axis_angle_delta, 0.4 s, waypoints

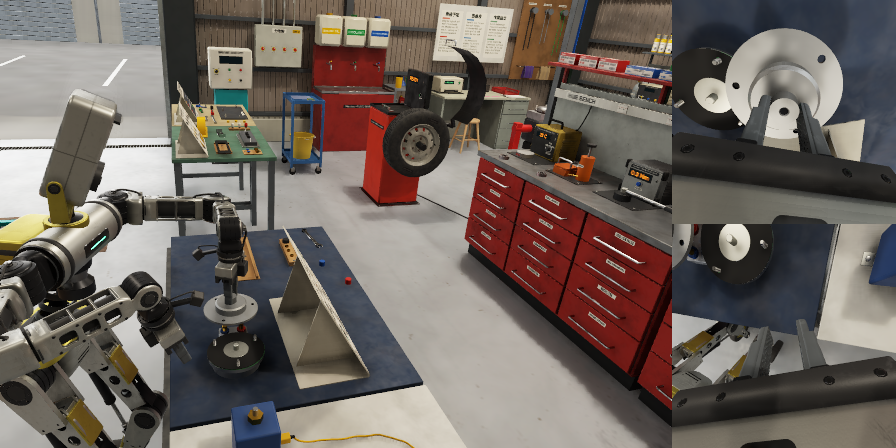R 405 -243 176, 20 31 -93, 65 -76 -11, 29. L 441 50 136, -1 0 -100, 8 100 0, 31. Base. Camera 741 -1073 886, -2 91 -41, 100 5 6

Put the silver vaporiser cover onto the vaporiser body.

right position: 0.0 0.0 0.0
left position: 2.9 -8.2 0.2; rotation: -0.01 -0.03 1.00 16.1; gripper: 2.1
base: 0.0 0.0 0.0
